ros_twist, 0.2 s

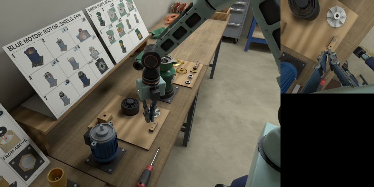R 492 -47 87, 1 0 -100, -60 -80 -1, 7. Camera 167 527 719, 43 -67 -61, -84 -54 -1

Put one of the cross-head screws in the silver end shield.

twist: {linear: {x: 0.088, y: 0.154, z: 0.155}, angular: {x: 0.00, y: -0.02, z: -0.89}}
gripper: {position: 0.000}
